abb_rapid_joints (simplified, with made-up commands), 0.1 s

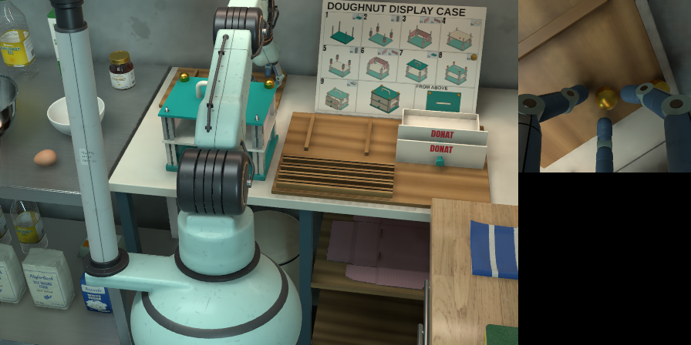R joints -3 58 49 -2 53 65, 721 32 39, 23 -1 -97, 47 -87 12, 40, tips 0 -28 146, 24 14 146, -24 14 147. Torso joints 280. Base. Camera -1022 -283 1088, 77 15 -61, 17 -99 -3
MoveAbsJ [-2.8,57.7,48.5,-1.8,52.9,64.7], v10, fine, tool0;
g_MoveTo 39.6;
Set_thumb [0.0,-28.0,146.4];
Set_index [23.9,14.2,146.2];
Set_middle [-24.1,13.8,146.7];
Set_torso [280.0];
Set_base [0.0,0.0,0.0];

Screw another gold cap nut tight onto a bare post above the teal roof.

MoveAbsJ [-2.7,60.9,42.4,-1.2,57.9,64.2], v300, fine, tool0;
g_MoveTo 39.9;
Set_thumb [0.0,-28.2,146.4];
Set_index [24.1,14.4,146.3];
Set_middle [-24.0,13.8,146.1];
Set_base [0.1,0.0,0.0];
